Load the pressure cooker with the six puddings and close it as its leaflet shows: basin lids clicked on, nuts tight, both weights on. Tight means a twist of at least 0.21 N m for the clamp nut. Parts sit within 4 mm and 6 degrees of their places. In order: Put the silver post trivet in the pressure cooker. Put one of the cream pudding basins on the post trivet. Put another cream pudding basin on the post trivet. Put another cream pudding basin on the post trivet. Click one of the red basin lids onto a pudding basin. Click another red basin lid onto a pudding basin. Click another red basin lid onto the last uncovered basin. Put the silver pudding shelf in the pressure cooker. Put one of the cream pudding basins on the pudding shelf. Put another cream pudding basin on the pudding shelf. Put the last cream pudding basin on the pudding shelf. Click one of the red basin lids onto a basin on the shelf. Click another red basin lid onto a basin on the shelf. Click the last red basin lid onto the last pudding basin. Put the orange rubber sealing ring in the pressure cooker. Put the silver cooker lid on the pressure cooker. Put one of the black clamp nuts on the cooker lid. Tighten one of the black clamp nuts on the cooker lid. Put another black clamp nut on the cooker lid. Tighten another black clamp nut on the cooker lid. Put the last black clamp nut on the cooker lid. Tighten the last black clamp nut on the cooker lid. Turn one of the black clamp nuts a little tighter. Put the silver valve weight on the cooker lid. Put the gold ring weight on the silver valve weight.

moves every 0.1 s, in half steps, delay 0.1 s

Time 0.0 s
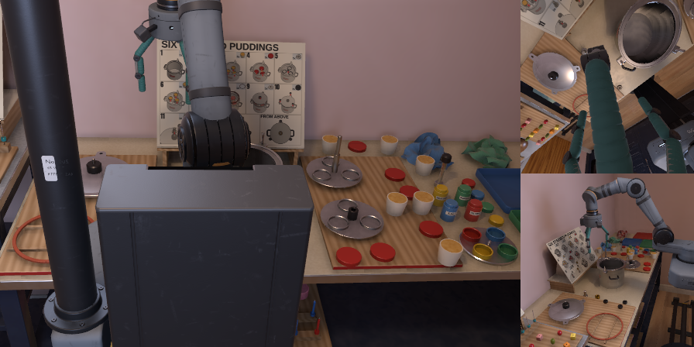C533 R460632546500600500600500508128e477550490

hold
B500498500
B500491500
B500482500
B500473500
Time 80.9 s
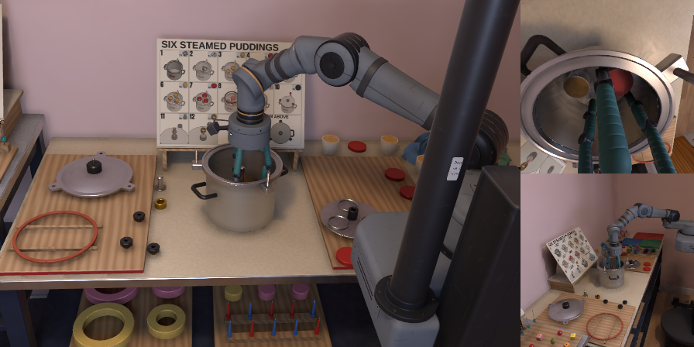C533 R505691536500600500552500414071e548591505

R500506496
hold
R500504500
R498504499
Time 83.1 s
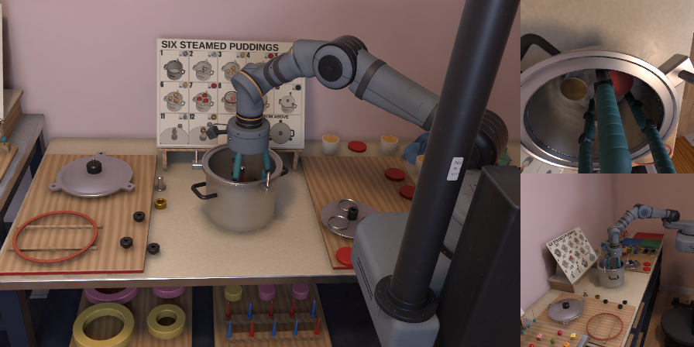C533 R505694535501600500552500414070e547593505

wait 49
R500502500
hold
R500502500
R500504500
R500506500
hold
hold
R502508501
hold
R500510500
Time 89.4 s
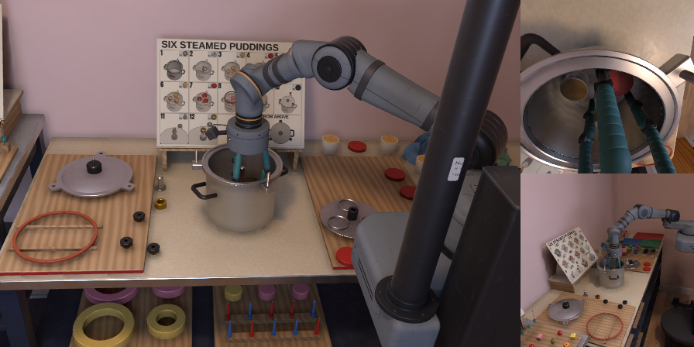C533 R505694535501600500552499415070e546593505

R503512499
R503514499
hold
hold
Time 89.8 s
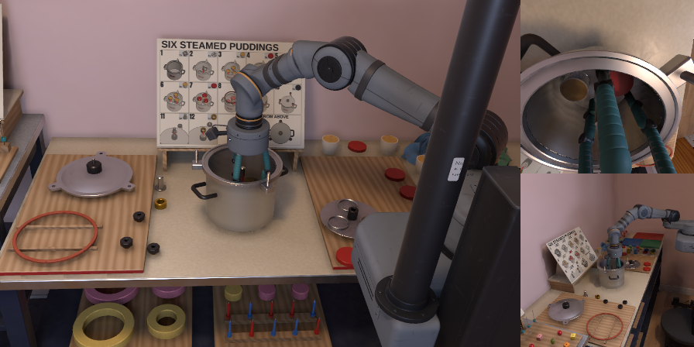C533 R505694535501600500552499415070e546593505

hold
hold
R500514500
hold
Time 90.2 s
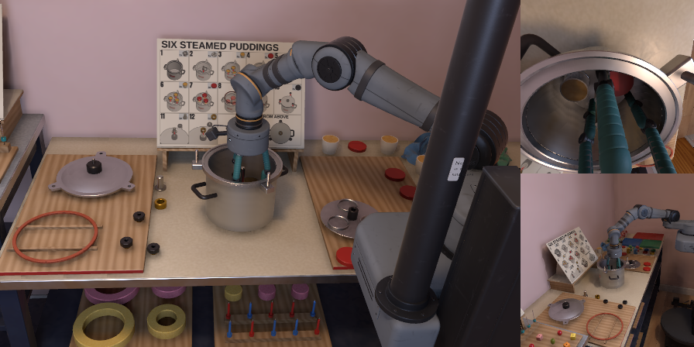C533 R505695535501600500552499414070e546593505

R501514498
R501516498
hold
hold
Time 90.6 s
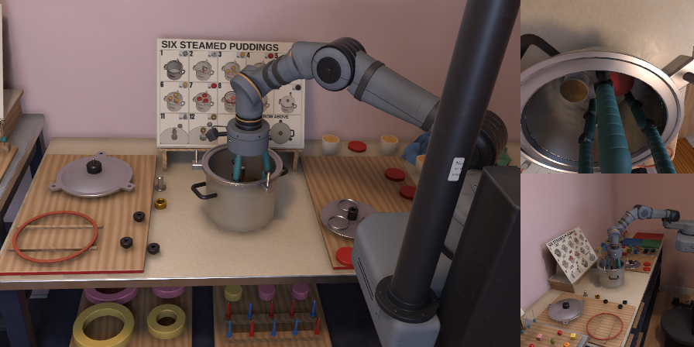C533 R505695535501600500552499415070e546594505

R501516498
R501516498
R501516498
hold
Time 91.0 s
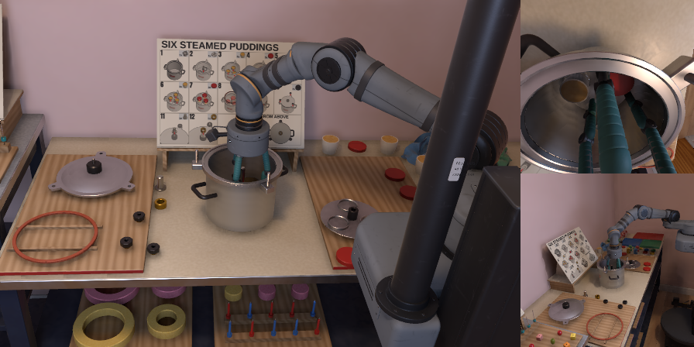C533 R505695535501600500552499415070e546594505

hold
R501510498
R501506498
R502502496
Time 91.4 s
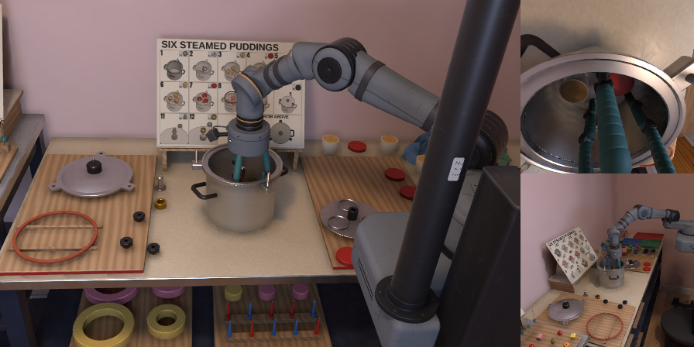C533 R505695535500600500552500414070e547594505

R502498496
hold
hold
hold
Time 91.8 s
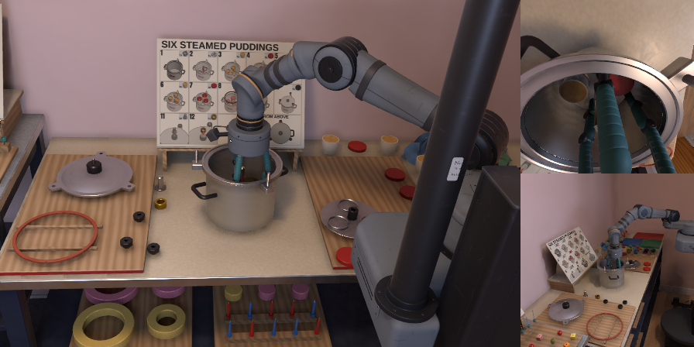C533 R505695535500600500552500414070e547593505

R500500500500500500514
R498500499500500500508
hold
hold
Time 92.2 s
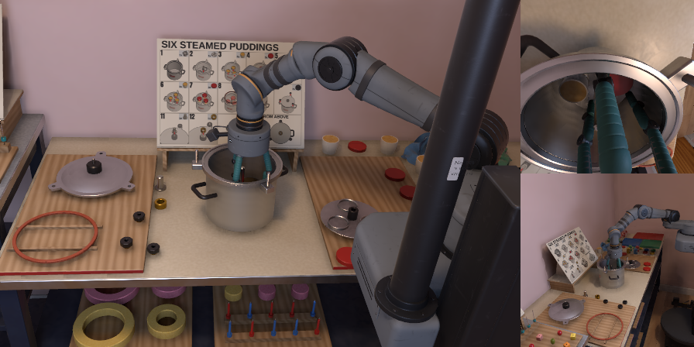C533 R505695535500600500552500415078e547593505

hold
hold
R504500502
hold
R504500502
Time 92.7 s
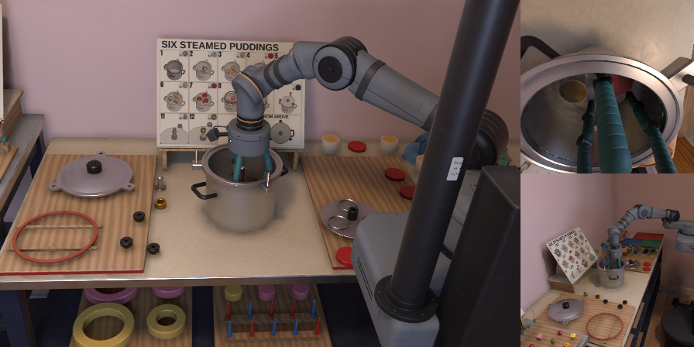C533 R505695535501600500552500414078e547593505

hold
R500500500
hold
R500500500500500500485
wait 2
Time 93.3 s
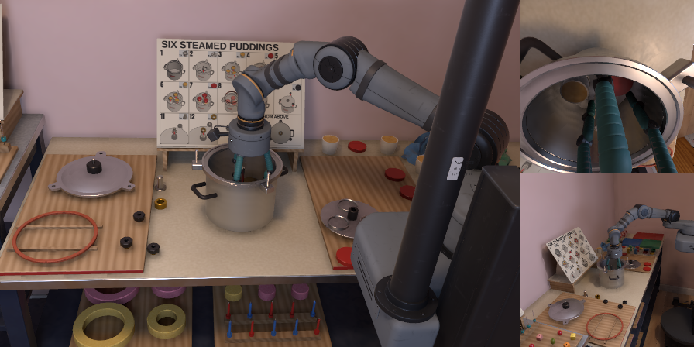C533 R506695535501600500552500414078e547593505

hold
hold
hold
hold
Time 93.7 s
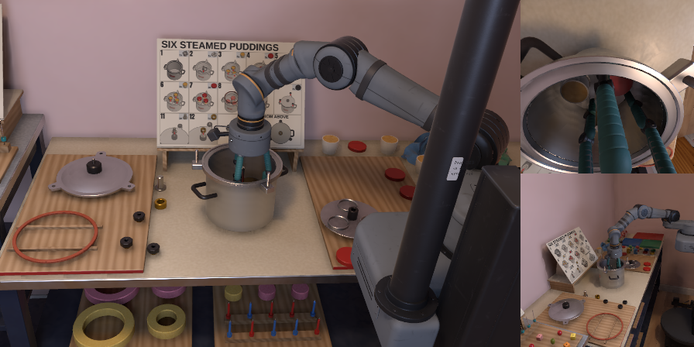C533 R506695535500600500552500414070e547593505

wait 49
R500502500
hold
R500504500
hold
R500504500
R500506500
R500506500
R500508500
hold
R500510500
hold
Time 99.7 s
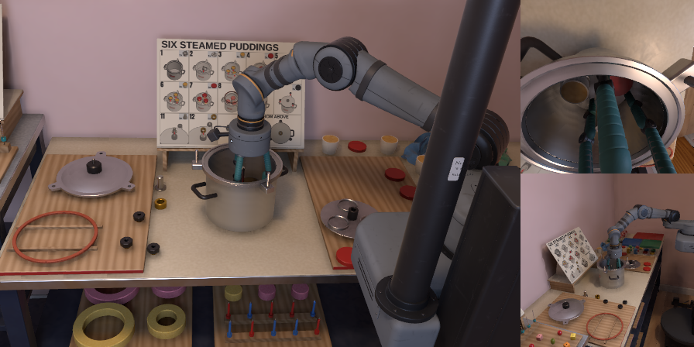C533 R506695535500600500552500414070e547594505

hold
R500512500
hold
hold
R500514500
hold
R500516500
hold
R500518500
hold
R499502502
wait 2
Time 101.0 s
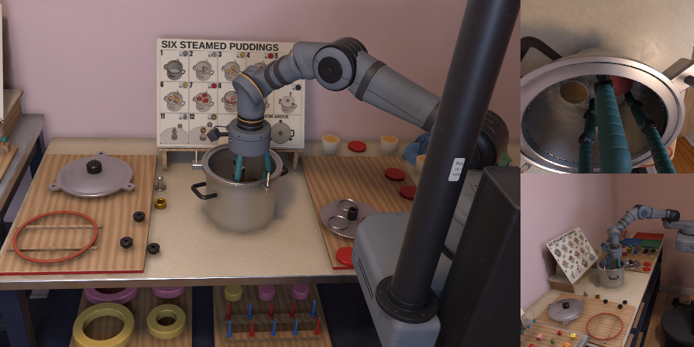C533 R506695535501600500552499414070e547594505

hold
hold
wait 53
R500498500
R500494500
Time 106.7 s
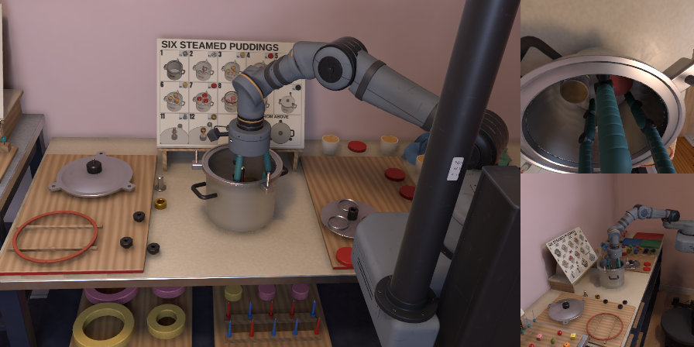C533 R505695536500600500552500414069e547594505

hold
R500496500500500500504
R500498500500500500490
hold
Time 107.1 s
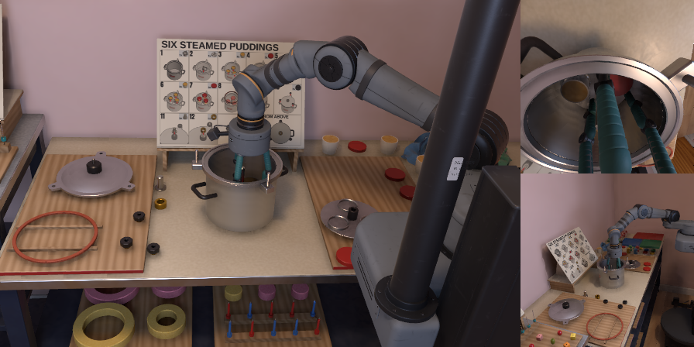C533 R506695535500600500552500414070e547593505

hold
R500500500500500500504
hold
hold
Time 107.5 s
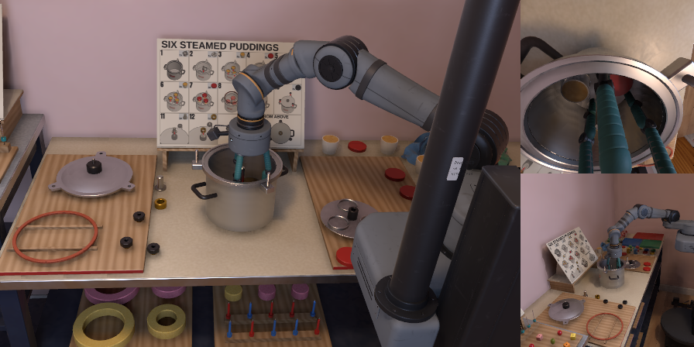C533 R506695535500600500552500414069e547593505

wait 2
R500498500500500500490
hold
R500500500500500500504
R500500500
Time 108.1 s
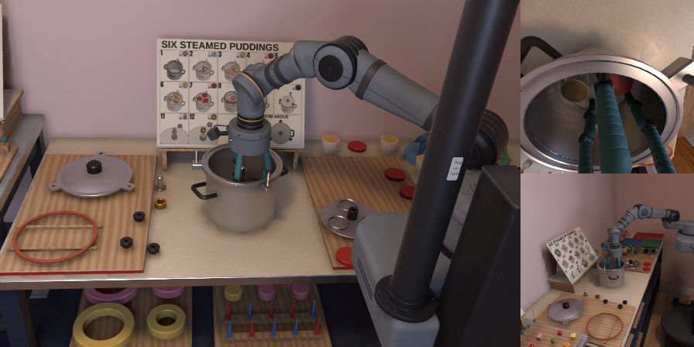C533 R505695536500600500552500414069e547593505

hold
hold
R500498500500500500490
hold
hold
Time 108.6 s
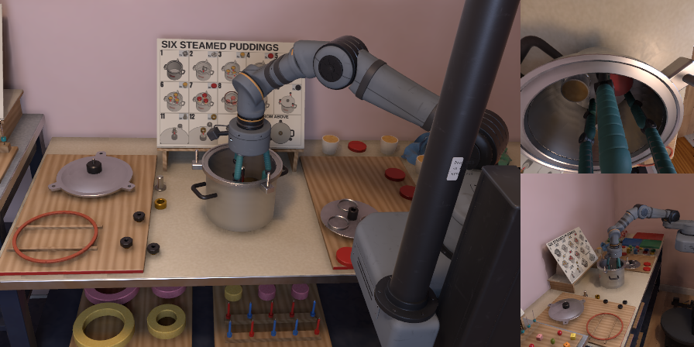C533 R505695536500600500552500414069e547593505

R500500500500500500504
hold
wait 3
R501498498500500500490
hold
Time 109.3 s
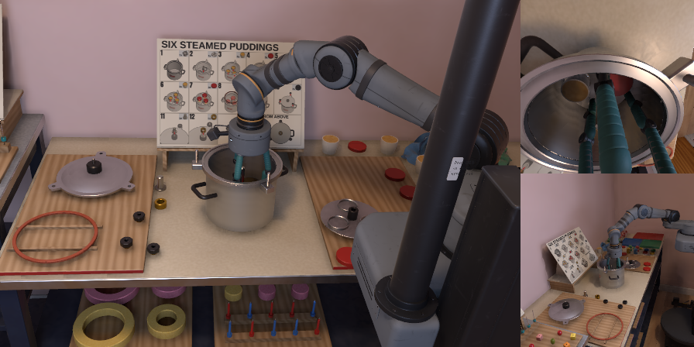C533 R505695536500600500552500414070e547593505

R500500500
R500500500500500500504
hold
hold
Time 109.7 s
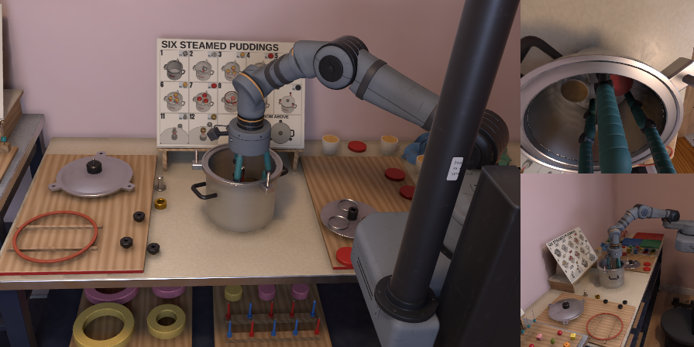C533 R505695535500600500552500414069e547593505

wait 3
R500500500500500500490
hold
hold
R500498500500500500504
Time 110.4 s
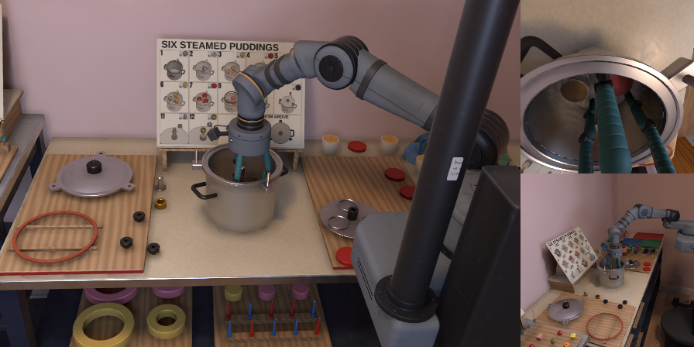C533 R505695535500600501552500414069e547593505

hold
hold
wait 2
R500500500498500499490
hold
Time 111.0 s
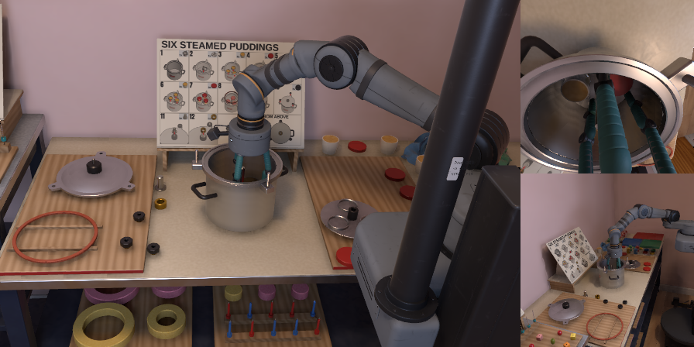C533 R505695535500600501552500414070e547593505

R500504500500500500504
hold
hold
hold
R500500500500500500490
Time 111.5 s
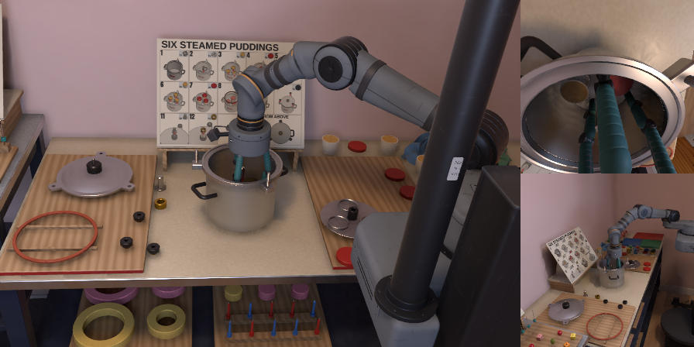C533 R505695535500600500552500414070e547593505

hold
hold
R500500500500500500504
hold
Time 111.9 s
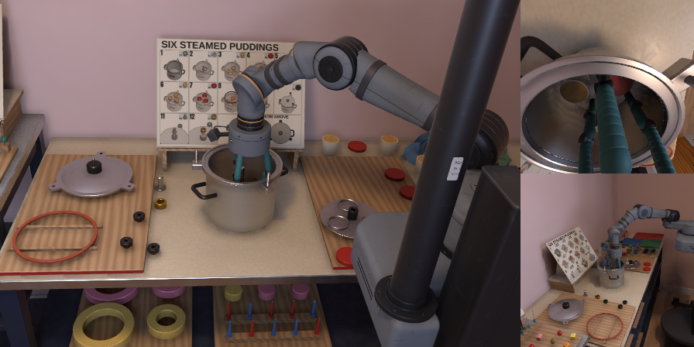C533 R505695535500600500552500414069e547593505

hold
R500500500500500500514
R500500500500500500508
hold
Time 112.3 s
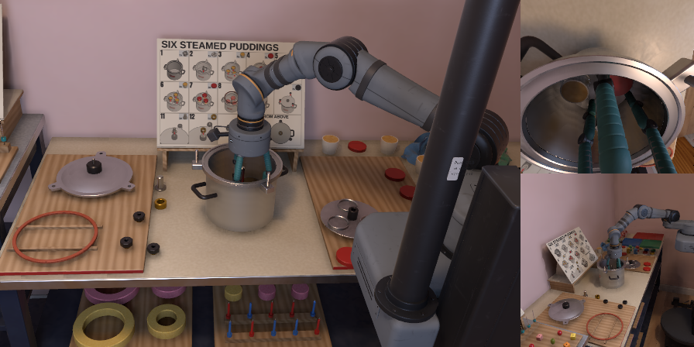C533 R505695535500600500552500414076e547593505

hold
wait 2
R501486498
R501472498
R500462500
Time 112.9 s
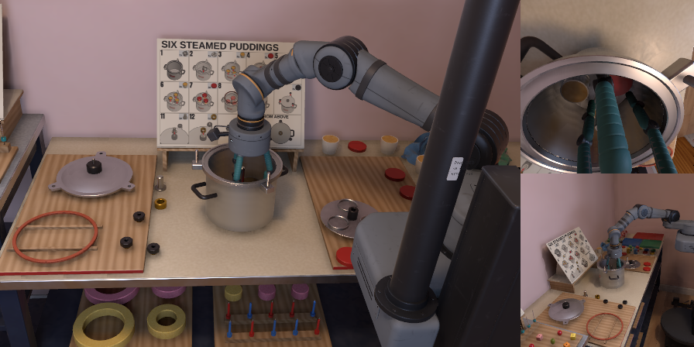C533 R505694535500600500552500414078e547592505

R499456502
R500452500
R501450498
R499450497
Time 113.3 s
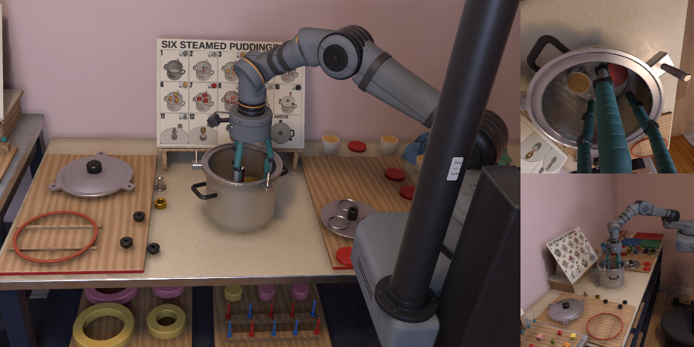C533 R505685536500600500552500415078e549586504

R497456496
R498476499
R500494500
R500500500
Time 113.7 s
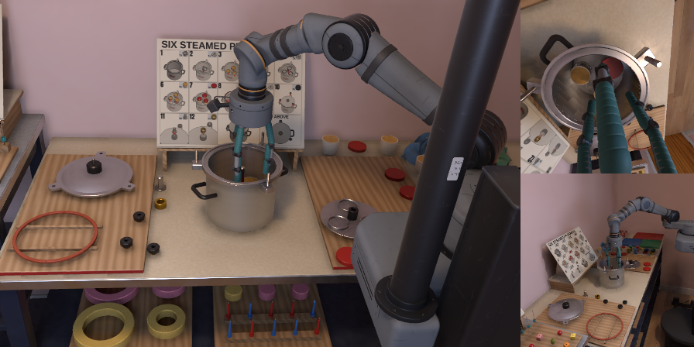C533 R505676535500600500552500415078e550581502

hold
R500498500
R502484501
R504464502
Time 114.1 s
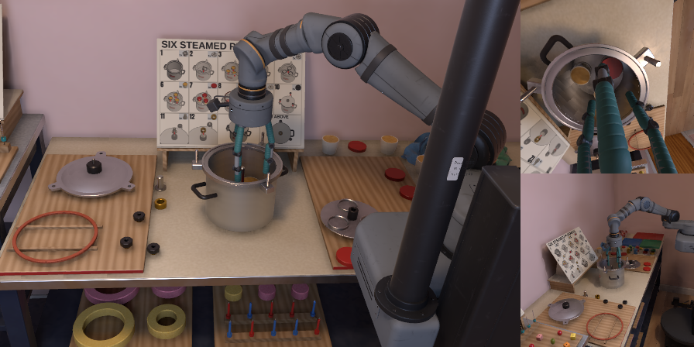C533 R505675535500600500552500414078e550581502

R502442501
R505430498500500500507
R520426492
R543432485
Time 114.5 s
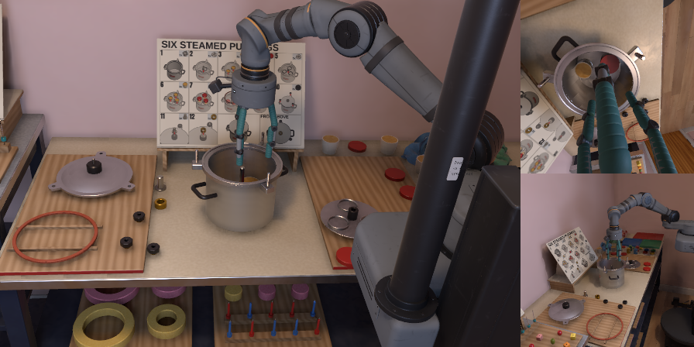C533 R506662535500600500552501414079e552575501

R565458476
R582486468
R587500466
R587502466
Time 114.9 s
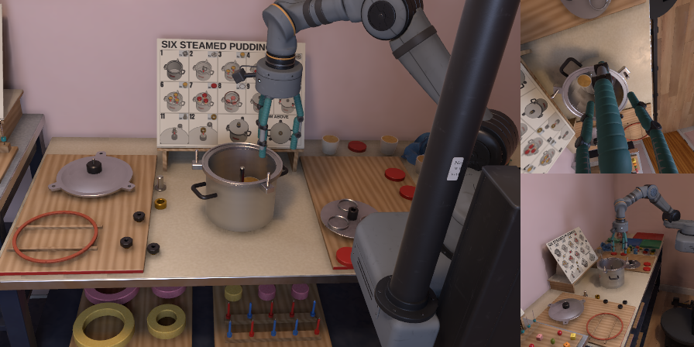C533 R521654529500600501552501415085e564564496

R587508466e570478474
R589516467
R588522469
R586528468
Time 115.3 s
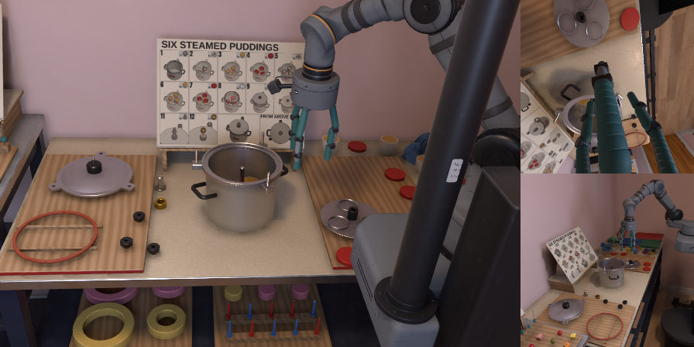C533 R541657521500600501552501415085e581558489

R584534469
R580540472
R577546473
R573550473
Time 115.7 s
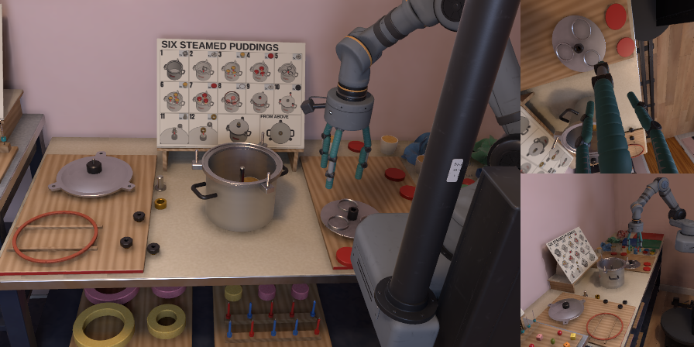C533 R559665515500600501552501414085e592555484

R571552472
R570552474
R570550474
R571548472
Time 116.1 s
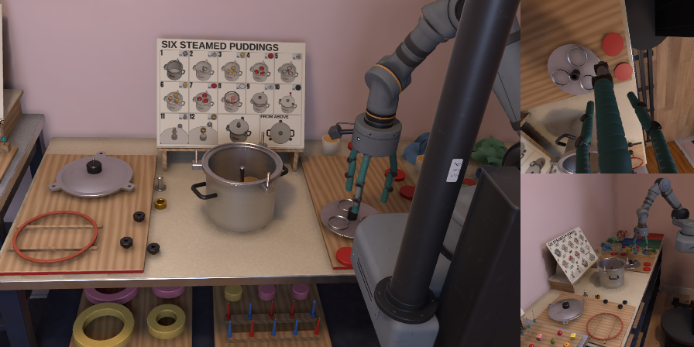C533 R575677508500600501552500415085e599556482

R570548474
R568550475
R557548478e517526506
R544546481
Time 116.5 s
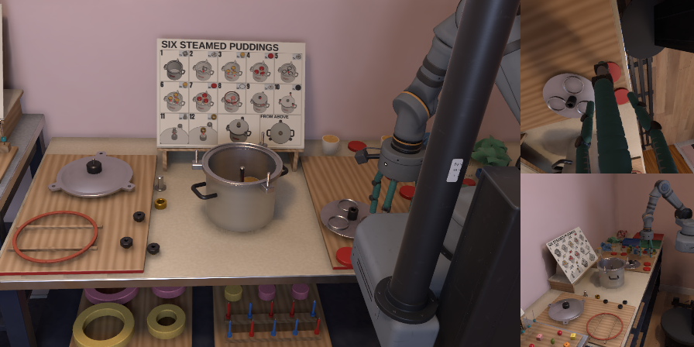C533 R590688502500600500552500414085e604559483

R528546487
R513544495
R503536499
R500526500
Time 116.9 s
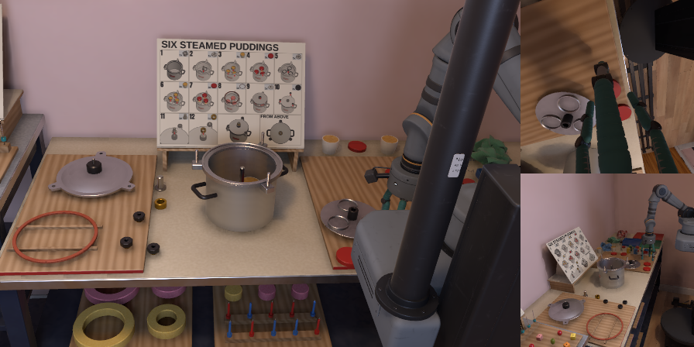C533 R595698500500600500552500414085e604567487

R500512500
R503502499
hold
R500500500
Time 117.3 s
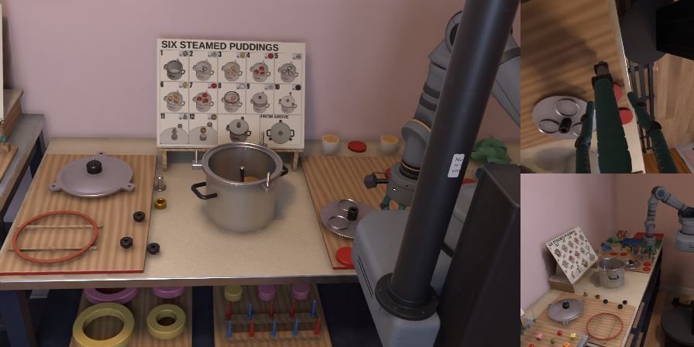C533 R595701500500600500552500414085e603569488

R500502500500500500495
R499512502
R497522501
R498522499
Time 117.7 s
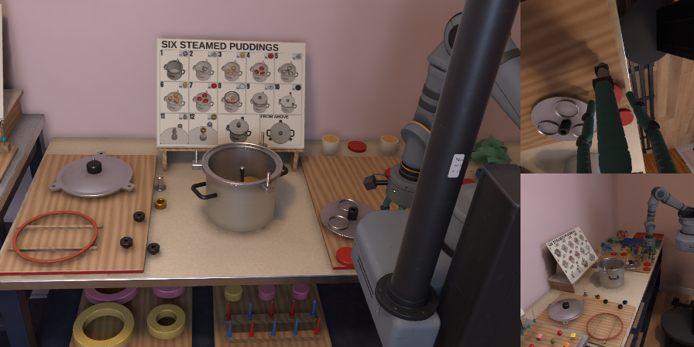C533 R595702500500600500552500414080e603570489

R500518500
R500510500
R500504500
hold
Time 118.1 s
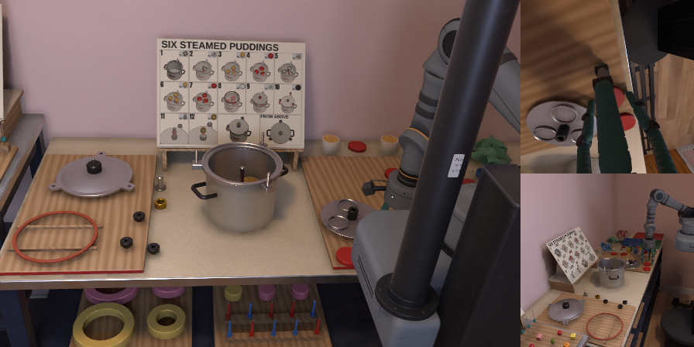C533 R595706500500600500552500414080e602574490

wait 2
R500502500
R497504501
R497504501
R500504500
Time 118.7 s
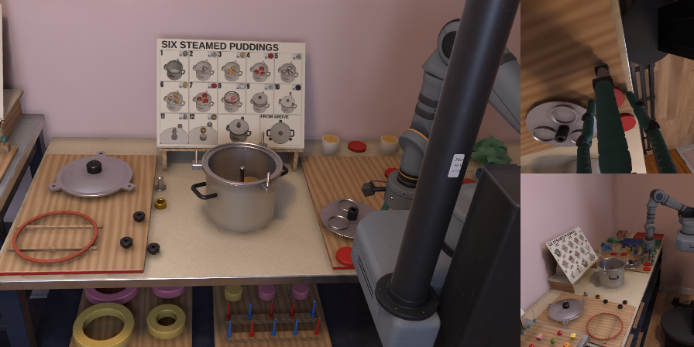C533 R595706500500600500552500414080e601574491

R500506500
hold
R500504500
R500500500
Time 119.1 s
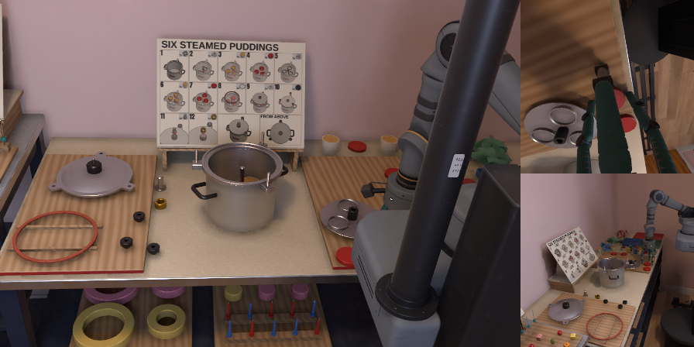C533 R595707500500600500552500414080e601575491

hold
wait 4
R500500500500500500488
hold
hold
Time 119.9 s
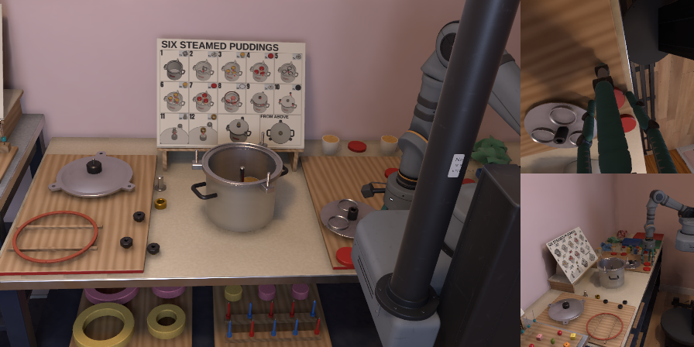C533 R595707500500600500552500414076e601575491

hold
R501502503
hold
hold
R499486502
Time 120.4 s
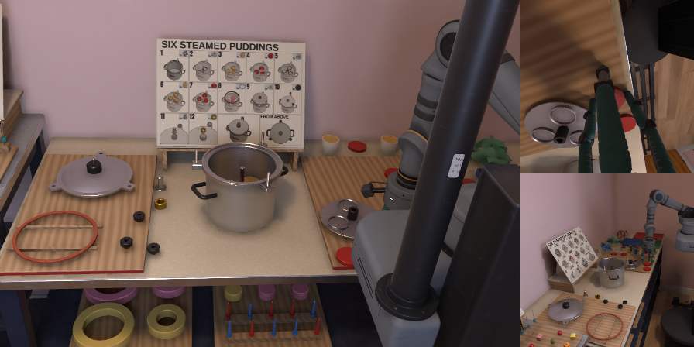C533 R595707500500600500552500414070e601575491

R499470502
R499462502
R495456502e516466476
R487446505
